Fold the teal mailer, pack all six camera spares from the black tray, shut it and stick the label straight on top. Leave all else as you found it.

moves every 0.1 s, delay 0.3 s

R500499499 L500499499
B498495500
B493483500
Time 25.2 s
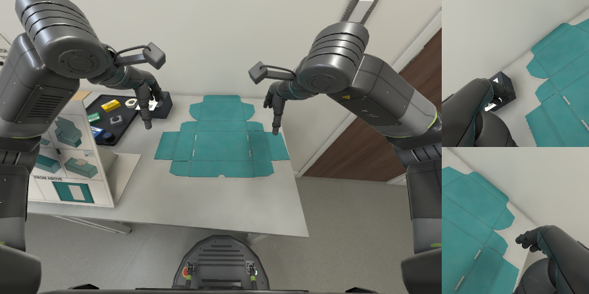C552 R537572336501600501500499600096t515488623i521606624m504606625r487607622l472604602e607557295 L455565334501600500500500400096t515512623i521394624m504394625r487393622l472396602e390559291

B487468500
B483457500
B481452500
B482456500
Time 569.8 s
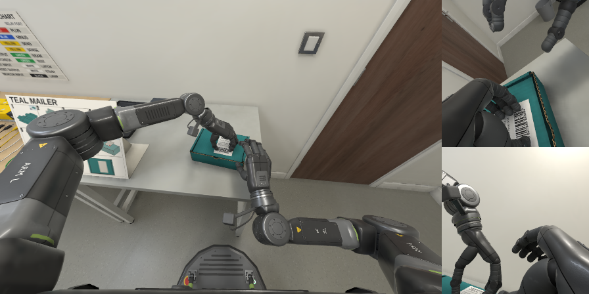C548 R516593327472539588514411544060t515509624i521584625m504584625r487585622l473587609e605607270 L502612350501600501400501504040t515480624i521426626m504425625r487425622l473423610e416557310

Li501500500
hold
hold
Lt500496500i500506499m500505500r500506500l500504500
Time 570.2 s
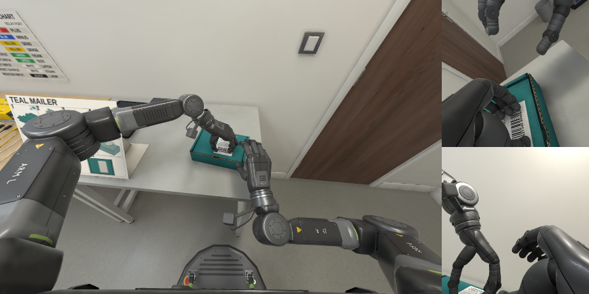C548 R516593327472539588514411544060t515509624i521584625m504584625r487585622l473587609e605607270 L502613348501600500400501504040t515480624i521425626m504425625r487425622l473423610e414557310

Ll500509500
L499503498i500506500r500506500l500503500
Lt500497500i500504500m500504500r500505500l500504500
Lt500492500i500508500m500509500r500506500l500505500
Lt500490500i500505500m500511500r500506500l500505500
L498503500t500491500i500505500m500504500r500506500l500506499
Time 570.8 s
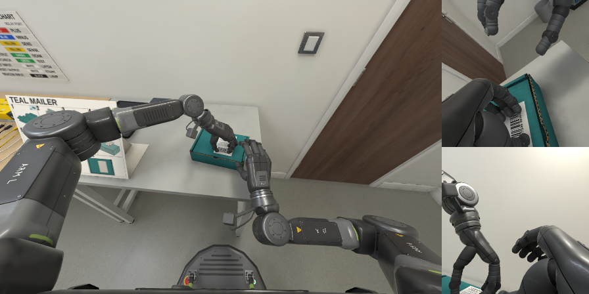C548 R516593327472539588514411544060t515509624i521584625m504584625r487585622l473587609e605607270 L502613348501600500400501505032t515477624i521431625m504429625r488431622l473429610e414557310

L499503501t500497500i500506500m500505500l500505500
L499503502t500498500e503497501
L499503503t501490497i499508498m500504499l500501500
L499503505t502477491i499514494m500506497
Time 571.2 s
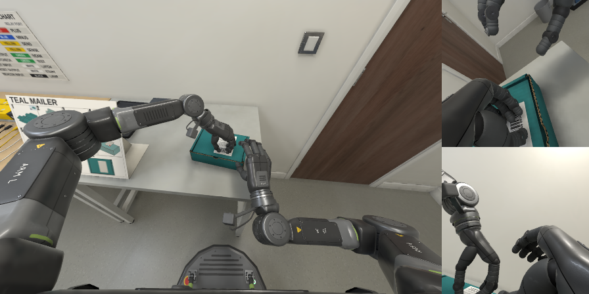C548 R516593327472539588514411544060t515509624i521584625m504584625r487585622l473587609e605607270 L502613348501600500400501505016t515467624i522435626m504438625r487439622l473436609e414557310

L500503506t502476489i499514494m500507497
L501501506t501488495i499507498m500504499
L502500507t501494498i499505499m500501501
L502500508t501496499i499504499m500499501
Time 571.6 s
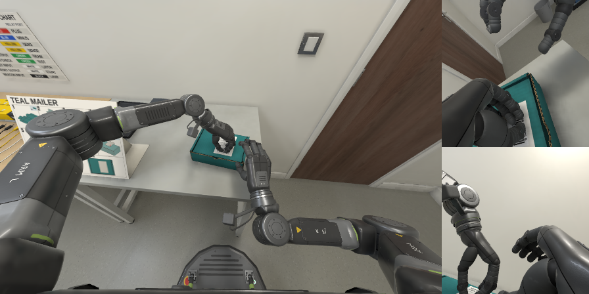C548 R516594327472539588514411544060t515509624i521584625m504584625r487585622l473587609e605607270 L502613350501600499400501505000t516454620i521445623m504444623r488440622l473438609e416557311

L503501510t500513505i500496502m500495502
L503501511
L503501512m500495502
L503501513i501496501
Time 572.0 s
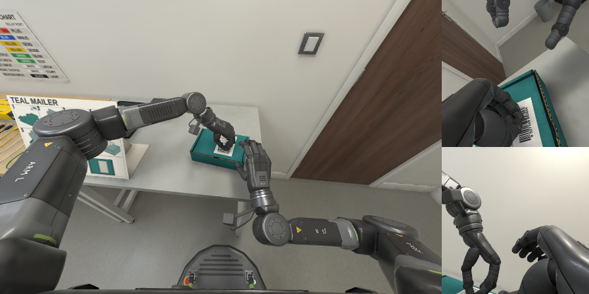C548 R516594327472539588514411544060t515509624i521584625m504584625r487585622l473587609e605607270 L503613353500600499400500505000t515454620i520445624m504446623r488440622l473438609e419557312

L503502514t498504501i501496501m500497501
L503502515t497504501
L503503515m500497501
L503503515t496503500
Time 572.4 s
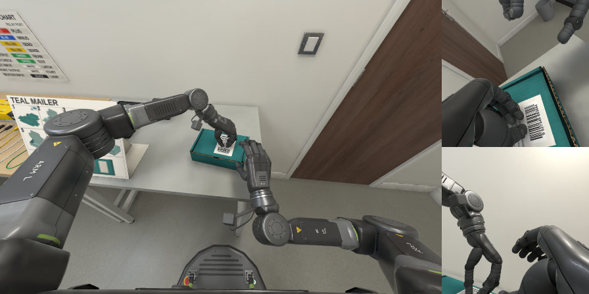C548 R516594327472539588514411544060t515509624i521584625m504584625r487585622l473587609e605607270 L504613358500600499400501505008t517464624i521441625m504441625r488440622l473438609e423558313

L503503514
L503503514m499499501
L503503513
L503503512t497501500
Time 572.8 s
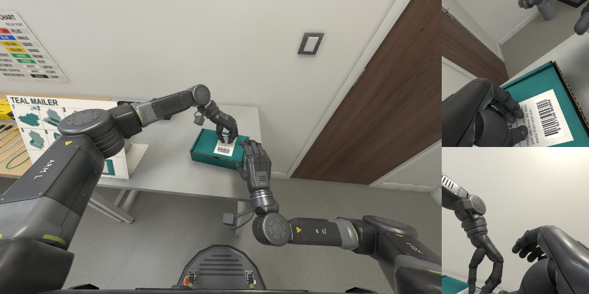C548 R516594327472539588514411544060t515509624i521584625m504584625r487585622l473587609e605607270 L506612363500600499400500505011t517466625i521440626m504440625r488440622l473438609e427558314

L502503511t500499500i499499500m500499501
L502503510t502498500
L501503509
L501503506m500498502
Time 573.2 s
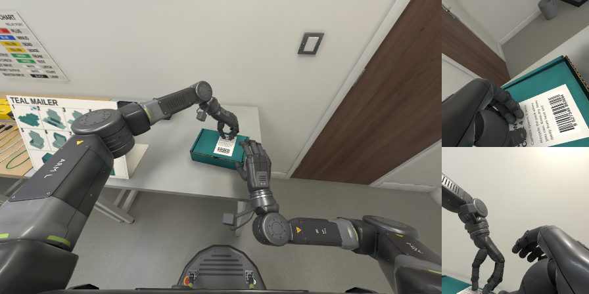C548 R516594327472539588514411544060t515509624i521584625m504584625r487585622l473587609e605607270 L507612368501600499400501505012t513468624i522441625m504441625r488440622l473438609e433559315

Li500498501m500497502
hold
L499503501
hold
